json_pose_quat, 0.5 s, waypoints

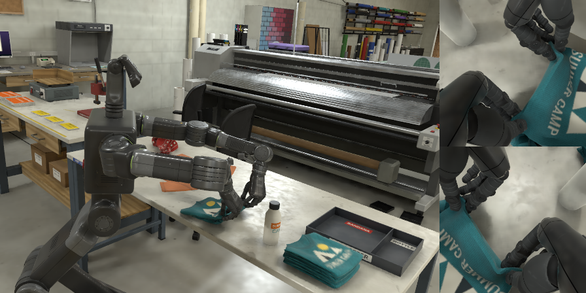R 430 -99 57, -24 45 -86, 84 -34 -41, 0, tips 7 37 124, 21 48 125, 5 55 127, -13 47 122, -27 49 110. L 523 -23 58, -34 39 -86, -3 91 42, 0, tips 20 -39 124, 21 -55 127, 3 -51 124, -13 -47 121, -28 -49 109. Base. Camera 63 -1424 778, 23 92 -31, 97 -22 6
{"right": {"position": [0.430, -0.099, 0.057], "rotation": [0.265, -0.819, -0.508, -0.019], "gripper": 0.000, "thumb": [0.007, 0.037, 0.124], "index": [0.021, 0.048, 0.125], "middle": [0.005, 0.055, 0.127], "ring": [-0.013, 0.047, 0.122], "little": [-0.027, 0.049, 0.110]}, "left": {"position": [0.523, -0.023, 0.058], "rotation": [0.164, 0.050, -0.963, -0.209], "gripper": 0.000, "thumb": [0.020, -0.039, 0.124], "index": [0.021, -0.055, 0.127], "middle": [0.003, -0.051, 0.124], "ring": [-0.013, -0.047, 0.121], "little": [-0.028, -0.049, 0.109]}, "base": [0.000, 0.000, 0.000]}

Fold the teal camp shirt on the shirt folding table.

{"right": {"position": [0.431, -0.098, 0.055], "rotation": [0.263, -0.820, -0.508, -0.018], "thumb": [0.019, 0.068, 0.111], "index": [0.019, 0.033, 0.118], "middle": [0.005, 0.042, 0.121], "ring": [-0.012, 0.048, 0.122], "little": [-0.028, 0.050, 0.110]}, "left": {"position": [0.523, -0.024, 0.057], "rotation": [0.164, 0.047, -0.963, -0.207], "thumb": [0.018, -0.067, 0.111], "index": [0.019, -0.033, 0.117], "middle": [0.004, -0.045, 0.121]}}
